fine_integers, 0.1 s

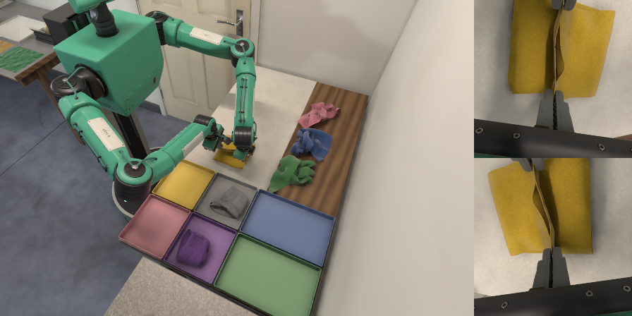R 480 13 50, 9 34 -93, 3 -94 -34, 2. L 600 20 49, -10 34 -93, 3 94 34, 2. Base. Camera 894 -696 1013, -26 56 -79, 91 42 0
48029,1315,5009,-27887,-261,-1351,201,60019,1979,4879,-237,-29887,-5272,226,0,0,0

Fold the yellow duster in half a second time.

48045,500,4257,-27597,-226,-1375,71,60071,1080,4115,-357,-29855,-5756,224,2,-8,-5
